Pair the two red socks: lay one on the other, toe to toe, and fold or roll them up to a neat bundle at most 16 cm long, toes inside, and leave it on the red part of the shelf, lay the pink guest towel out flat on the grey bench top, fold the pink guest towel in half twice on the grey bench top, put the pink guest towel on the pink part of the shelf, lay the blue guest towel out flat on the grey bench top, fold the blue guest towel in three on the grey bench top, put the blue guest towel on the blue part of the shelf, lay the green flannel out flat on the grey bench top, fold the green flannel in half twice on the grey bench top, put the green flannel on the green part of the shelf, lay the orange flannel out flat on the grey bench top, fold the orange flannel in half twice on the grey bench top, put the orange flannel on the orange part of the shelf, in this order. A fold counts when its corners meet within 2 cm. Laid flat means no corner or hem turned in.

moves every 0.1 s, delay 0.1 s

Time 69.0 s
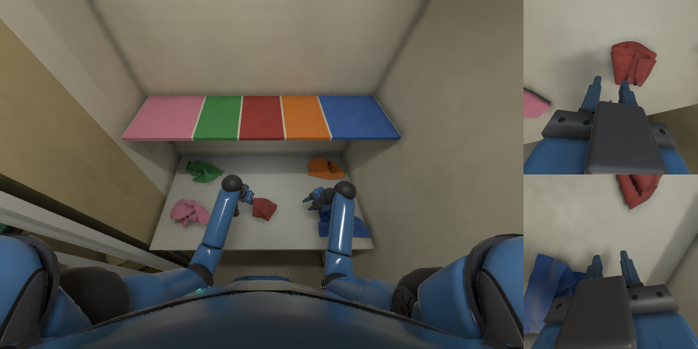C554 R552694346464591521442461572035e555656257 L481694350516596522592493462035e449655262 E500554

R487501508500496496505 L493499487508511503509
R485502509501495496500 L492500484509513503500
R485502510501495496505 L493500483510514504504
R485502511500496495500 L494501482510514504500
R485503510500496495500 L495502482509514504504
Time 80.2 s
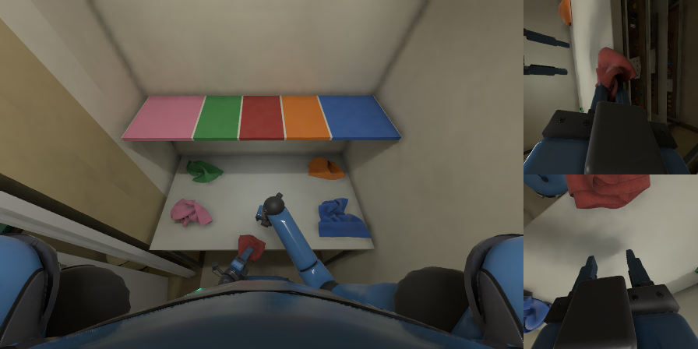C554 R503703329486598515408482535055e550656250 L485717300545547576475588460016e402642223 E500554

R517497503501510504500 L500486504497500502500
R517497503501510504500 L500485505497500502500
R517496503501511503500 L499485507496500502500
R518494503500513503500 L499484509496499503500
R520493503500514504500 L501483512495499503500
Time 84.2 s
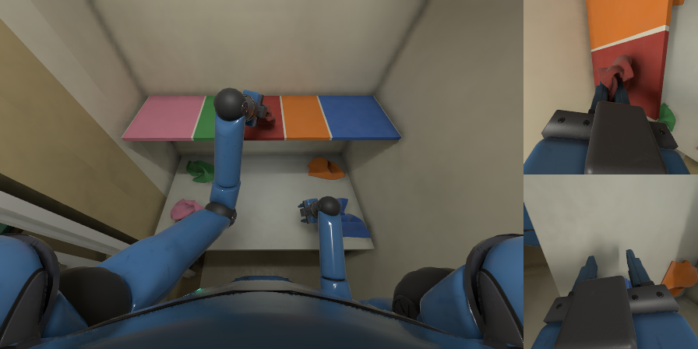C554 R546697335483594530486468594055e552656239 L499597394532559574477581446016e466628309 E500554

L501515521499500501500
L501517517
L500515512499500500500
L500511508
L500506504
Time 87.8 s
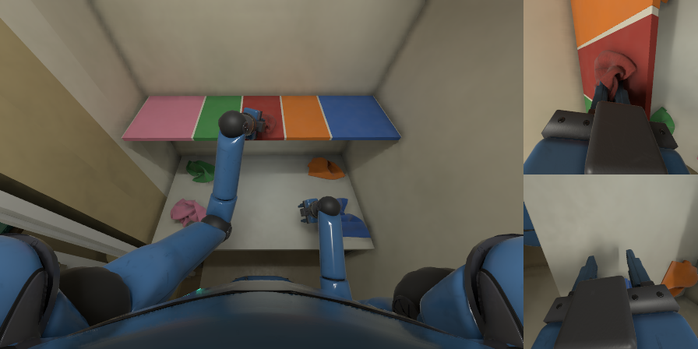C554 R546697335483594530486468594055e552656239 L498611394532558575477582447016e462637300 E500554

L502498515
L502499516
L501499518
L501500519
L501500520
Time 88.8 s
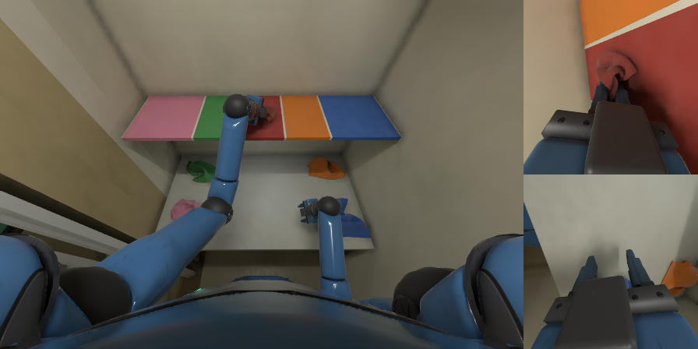C554 R546697335483594530486468594055e552656239 L500611411532558575477582447016e463629309 E500554

hold
hold
L500498501500500500508
L501497503500500501515
L502496504499500501510
L502496504498500501523
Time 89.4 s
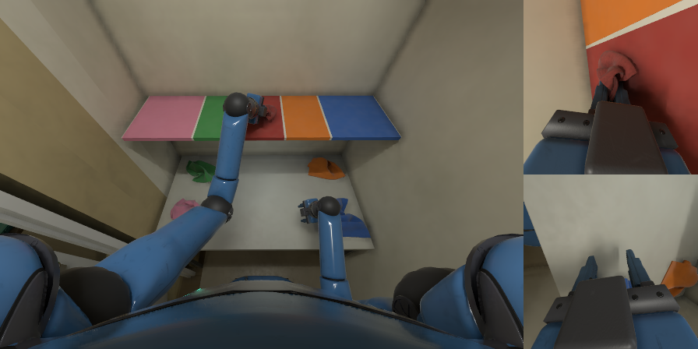C554 R546697335483594530486468594055e552656239 L500610412532558575477581447016e464628310 E500554

L502496503498500501500
L501497502497500501520
L501498501495500502500
L500499500492500503500
L500501499489500504500
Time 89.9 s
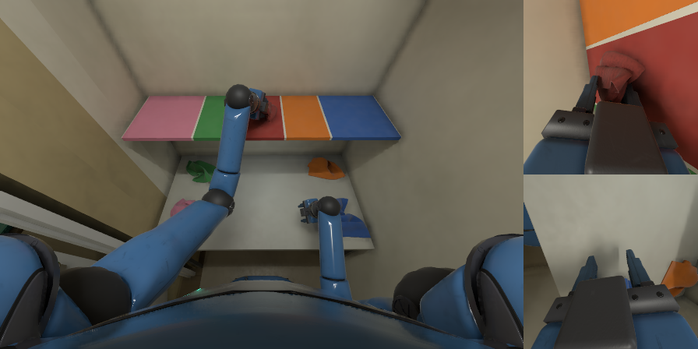C554 R546697335483594530486468594055e552656239 L501609413530564571474577441046e466623315 E500554

L500502499487500505503
L500502498486500506500
L499501497487500506500
L498501495490500504500
L497500492493500503500
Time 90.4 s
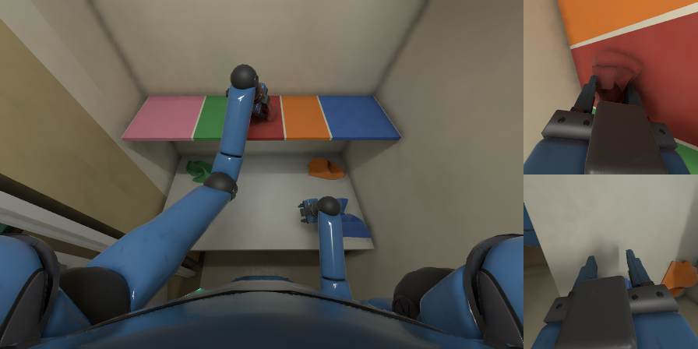C554 R546697335483594530486468594055e551656239 L500610412523581553468558425049e468612322 E500554

L494499485497500501500
L492498478501500499504
L491498476504500498500
L490496476506500498500
L490491475509500496497
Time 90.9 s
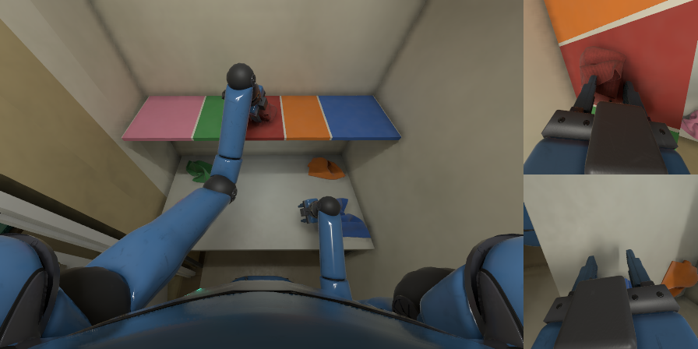C554 R546697335483594530486468594055e552656239 L497609403523581553468558425053e466620317 E500554

L489487474512500495500
L489483475513500495500
L489481476512500495500
L491482480510500496500
L494486485507500497500
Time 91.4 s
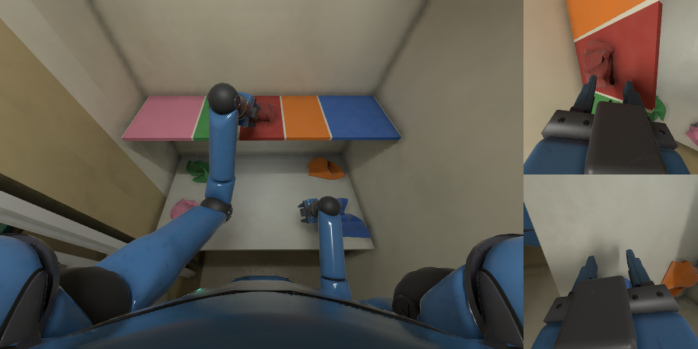C554 R546697335483594530486468594055e552656239 L491601389529566569474575439050e462631308 E500554

L497492492504500498500
R500500500
hold
hold
L498500489501499500500
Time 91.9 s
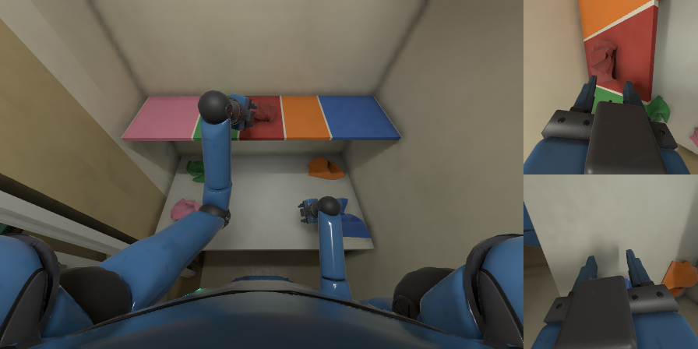C554 R546697335483594530486468594055e552656239 L490598386531562573476579443050e461632307 E500554

L496501476502498499500
L494503465503497497500
L493506458503496497500
L492510457503495497500
L492514461503495497500
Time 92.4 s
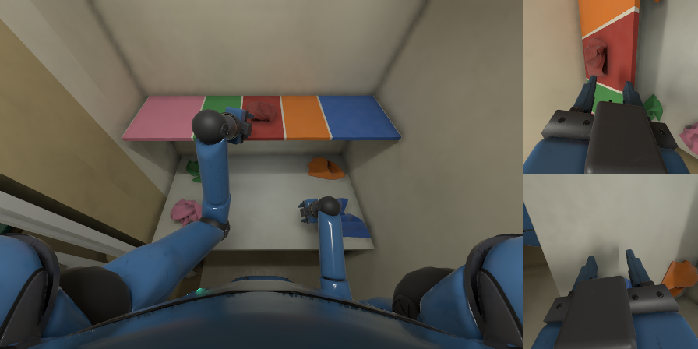C554 R546697335483594530486468594055e552656239 L487600370529557577482582446050e460642294 E500554

L492519470500495499500
L491523479497495501500
L491531485494495503500
L491538487492495504500
L490545489492495504500
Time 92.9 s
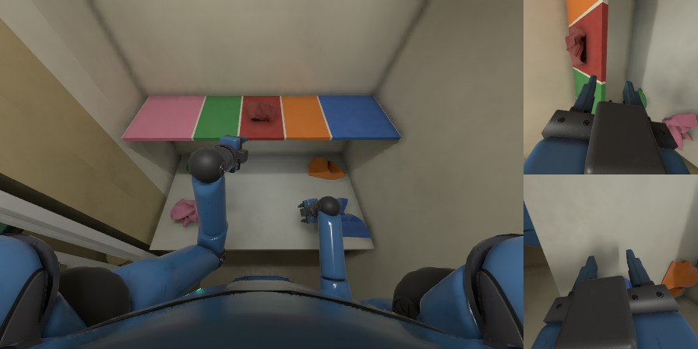C554 R546697335483594530486468594055e552656239 L482614356521560577487580441050e456651277 E500554

L489549490492495504500
L488551491492495504500
L487551492491495504500
L486548493491495504500
L485545494490495504500
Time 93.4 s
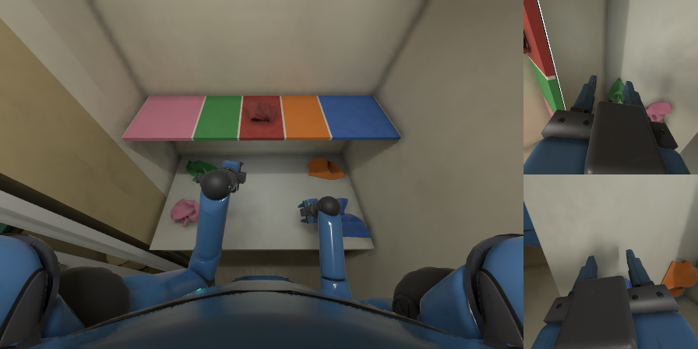C554 R546697335483594530486468594055e552656239 L476641352509573568487568428050e449655259 E500554

L484543495489495504500
L482541496488494503500
L480541496488494503500
L479541497488494503500
L479538497489495502500
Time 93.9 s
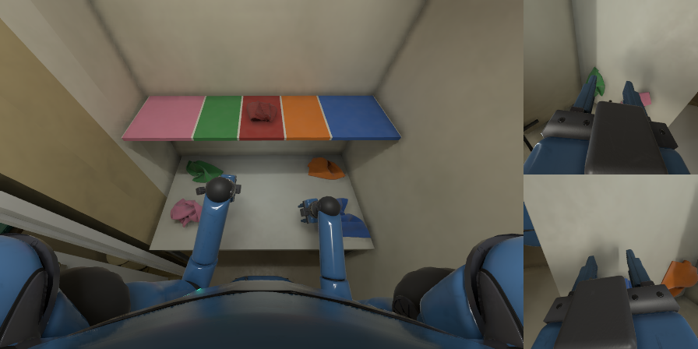C554 R546697335483594530486468594055e552656239 L466664349497586551492551414050e446656254 E500554

L480534498490495502500
L484526499491496502500
L489518500494497502500
L494509500
hold
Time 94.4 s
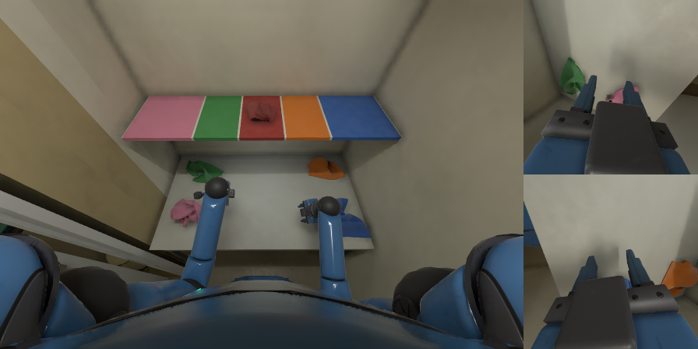C554 R546697335483594530486468594055e552656239 L457679349491593537497537407050e446656255 E500554

L500499499499500500500
hold
L500500500500500500500
hold
L499500499500500500503
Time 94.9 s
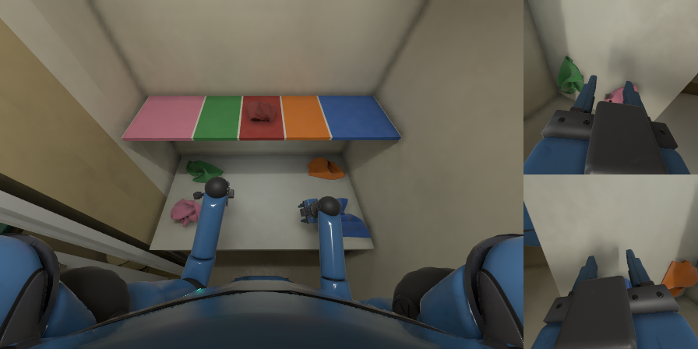C554 R546697335483594530486468594055e552656239 L457680349491593536497536407050e446656255 E500554

L493503492502502499500
L485507484505504498497
L476511475507505498500
L470514469508507497492
L468517467510508496500
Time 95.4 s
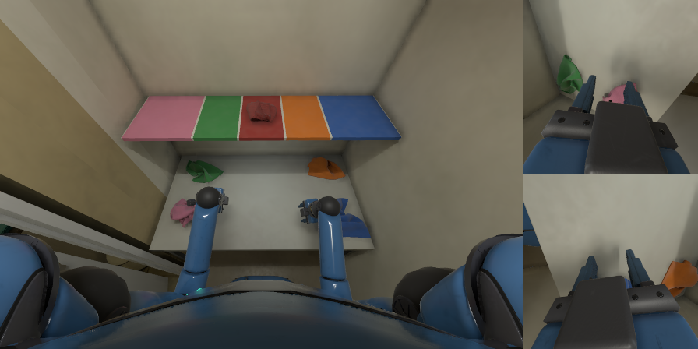C554 R546697335483594530486468594055e552656239 L449683340496590543492543410053e443656236 E500554

L468519468511508496497
L470519473511509496500
L478514482509507497500
L490507492
L498503499
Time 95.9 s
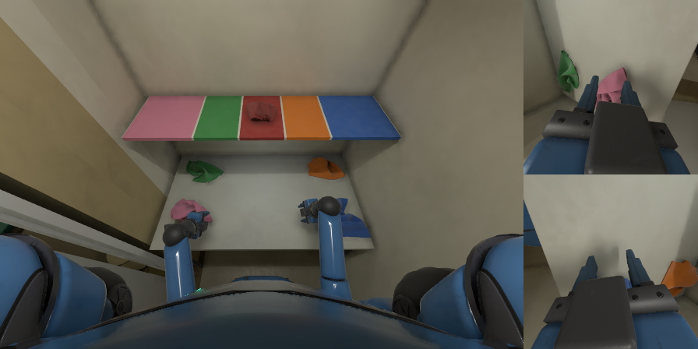C554 R546697335483594530486468594055e552656240 L434692327510581558484559421044e455651218 E500554

hold
hold
B499500500
B490500500
B476500500
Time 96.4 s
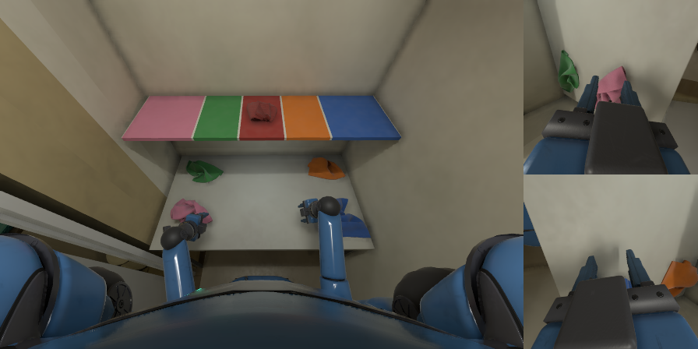C554 R546697335483594530486468594055e552656238 L434693327510581558484559421044e455651216 E500554

B465500500
B465500500
B475500500
hold
hold
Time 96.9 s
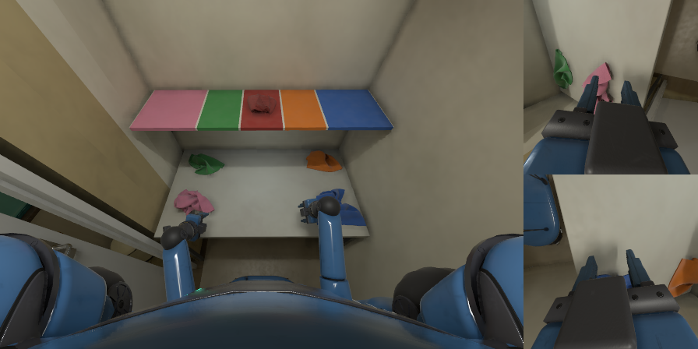C554 R546696338483594531486467593055e552656244 L434692329510580559484560421044e455651222 E500554

hold
hold
hold
hold
hold
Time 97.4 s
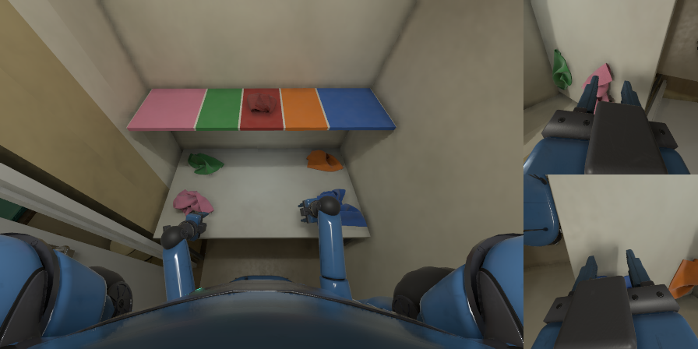C555 R546697335483594530486468594055e552656238 L434693326510581558484558421044e454651216 E500554

hold
hold
hold
L498503504501498500500 B500500500
L496504504503495500503
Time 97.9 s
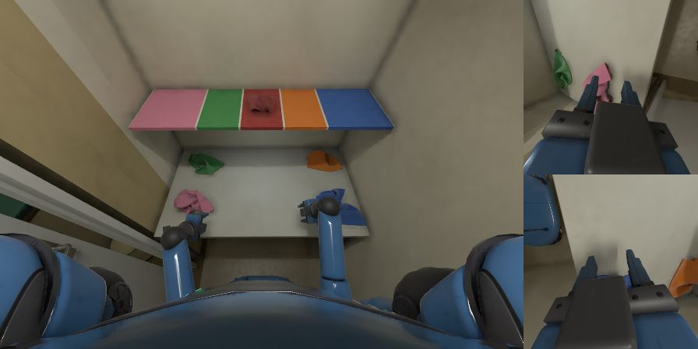C554 R546697335483594530486468594055e552656238 L434693327509581558484559421044e454651216 E500554

L494506506504492500500
L492510509505491499500
L491513513506490499500
L491515514506488500494
L492515514507488500500
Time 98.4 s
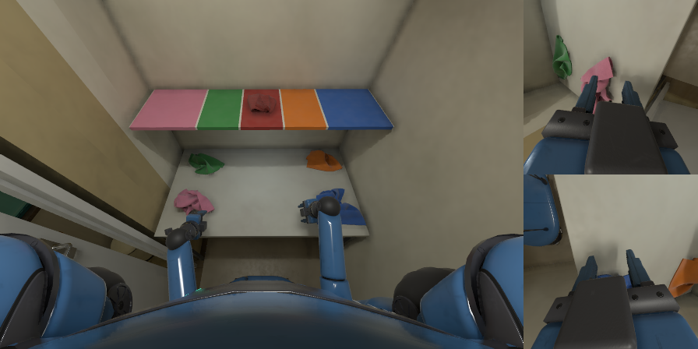C554 R546697335483594530486468594055e552656240 L430698333500575566497566425047e453651218 E500554

L494514512507488500494
L495514510506488499504
L496515510506489499500
L497515511506493500500
L497515512505498501496
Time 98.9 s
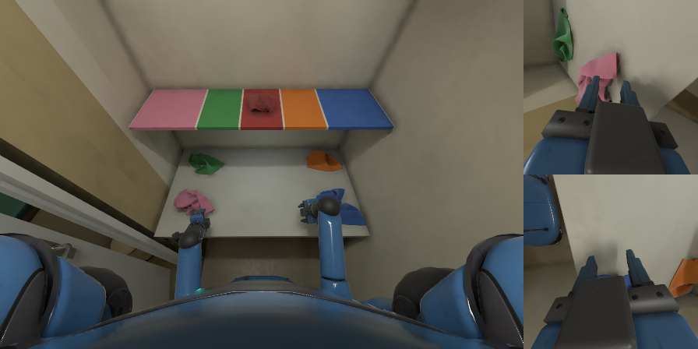C554 R546697335483594530486468594055e552656240 L427707340486567573513574434041e449652220 E500554

L497515511503500501500
L498513509503500501500
L498510507503500501506
L499508504
hold
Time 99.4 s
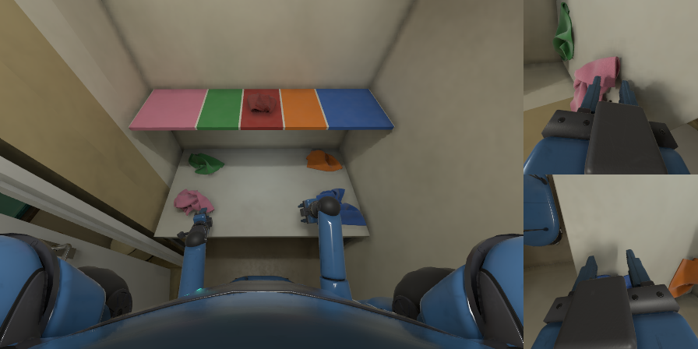C554 R546697335483594530486468594055e552656239 L426714344484562577512578439037e448653224 E500554

hold
hold
hold
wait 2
L499501500503500500503
L499503500506500501497
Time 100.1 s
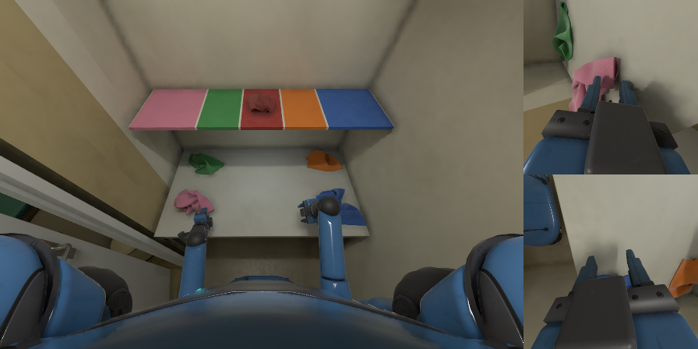C554 R546697335483594530486468594055e552656239 L426714345484562577512579440037e448653224 E500554

L499503500508500502500
L498502502508500502493
L497503505506500501500
L497502510
L497502513501500500500
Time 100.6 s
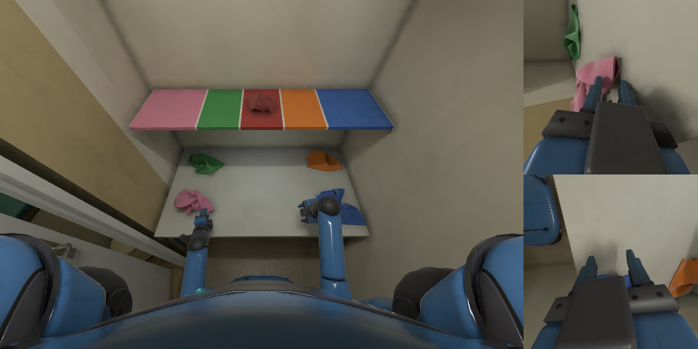C554 R546697335483594530486468594055e551656240 L425716346483551584511586450032e448653226 E500554

L498502514501500500492
L499503511
L499501505500500500490
L500501500
L501501499501500500493
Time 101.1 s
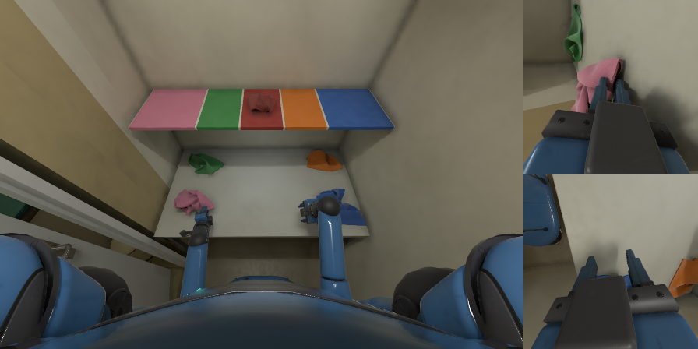C554 R546697335483594530486468594055e552656239 L424717350483551584511586450014e448654229 E500554

L501502498
L501502497
L501502497
L501502498
hold
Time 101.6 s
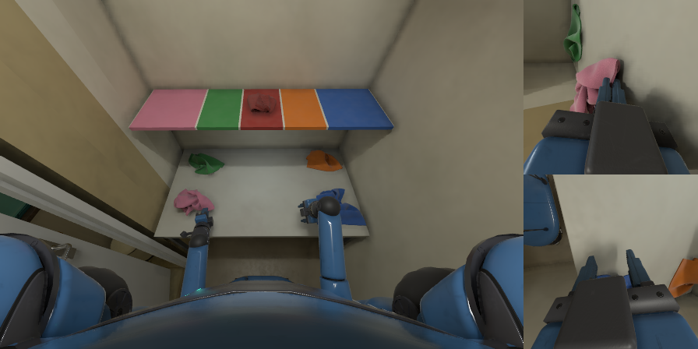C554 R546697335483594530486468594055e552656239 L424718350483550585510587451006e448654229 E500554

hold
hold
hold
hold
L502494499498500500500
L504488499496500500500
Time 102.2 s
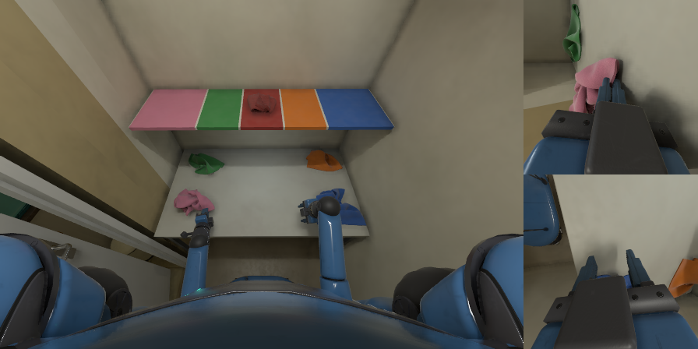C554 R546697335483594530486468594055e552656239 L425717349483551584511586450006e448654228 E500554

L506481499495500499500
L509476499494501499500
L512475499495502499500
L513475500496504499500
L514475501497505499500
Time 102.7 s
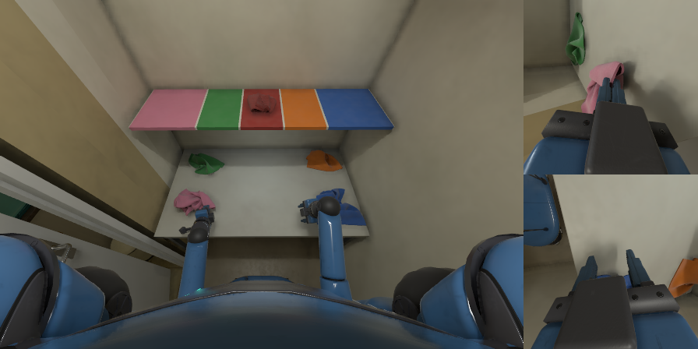C554 R546697335483594530486468594055e552656239 L430705349486559580510581442006e447653224 E500554

L515476501497505500500
L516476501497505500500
L517475502497506499500
L519476502497506499500
L519477502497505500500
